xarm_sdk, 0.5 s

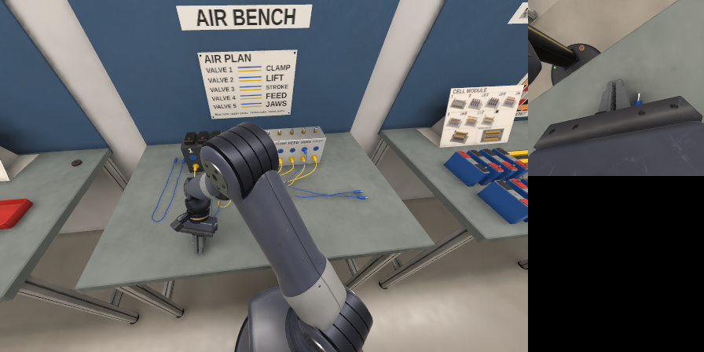R 312 333 15, -47 13 -87, 28 96 0, 5. Base. Camera 21 146 657, 69 -8 -72, -11 -99 0
arm.set_servo_cartesian([312.3, 333.1, 15.4, -179.8, -29.5, 163.7])
arm.set_gripper_position(36)
base.move(0.0, 0.0, 0.0)

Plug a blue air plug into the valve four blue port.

arm.set_servo_cartesian([292.3, 331.6, 17.0, -179.6, -29.5, 167.1])
arm.set_gripper_position(0)
